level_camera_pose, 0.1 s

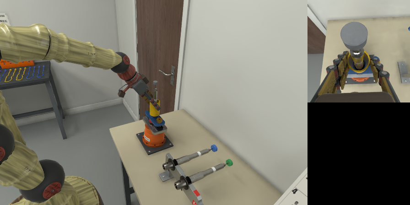R 10 446 738, 51 82 25, 44 0 -90, 47. Camera 1506, 1 51 86, 100 -2 0
R503612435551582525544500410047

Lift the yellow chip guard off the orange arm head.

R503600435551582525544500410036
